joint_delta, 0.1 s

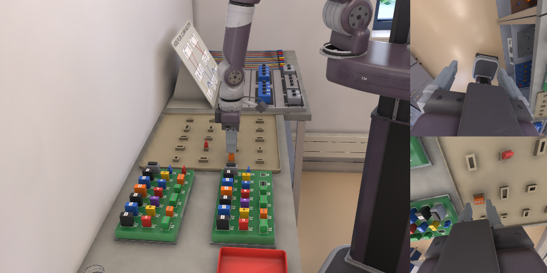R joints 39 36 40 94 0 10 23, 325 -400 63, 0 0 -100, -87 -49 0, 34. L joints 1 37 24 76 0 44 -1, 523 195 193, 0 0 -100, 0 -100 0, 94. Torso joints 831. Base. Camera 1205 176 644, -70 -54 -46, -59 81 -4

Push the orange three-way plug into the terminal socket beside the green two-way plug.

R500515502489500495500505 L500501500499500501500500 B500500500
